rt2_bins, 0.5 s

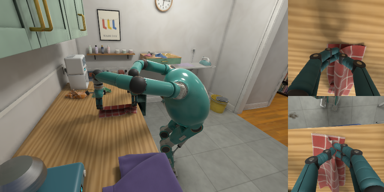R 379 226 944, 0 0 -100, -34 94 0, 0, tips 0 -9 146, 12 2 147, -12 2 147. L 605 310 947, 6 3 -100, 34 -94 0, 0, tips 0 4 144, 12 0 146, -12 -4 146. Base. Camera 236 1059 1433, 7 -89 -44, -99 -10 3

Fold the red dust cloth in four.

0 125 136 103 128 128 128 255 128 128 128 128 128 128 128 128 128 125 136 101 126 136 128 255 128 128 128 128 128 128 128 128 128 128 128 128
